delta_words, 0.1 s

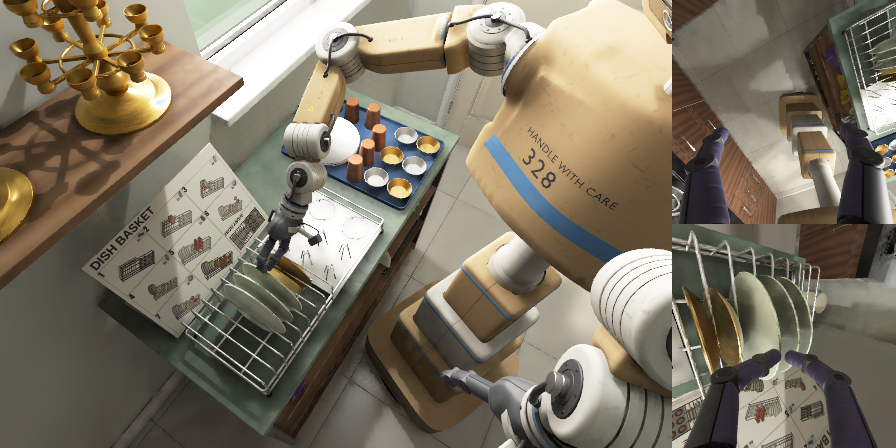R -151 790 375, -41 75 -51, -41 -65 -63, 3, tips 0 -11 144, 0 8 143. L 188 510 29, 0 100 0, -55 0 84, 126, tips 0 75 146, 0 -74 147. Base. Camera 1848, 1 85 53, 100 -1 0

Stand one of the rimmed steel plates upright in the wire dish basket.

R right 9 up 34 away 12 tipaway 1 ccw 1 open 5t500497500i500504501 L right 0 tipaway 0 B500500500
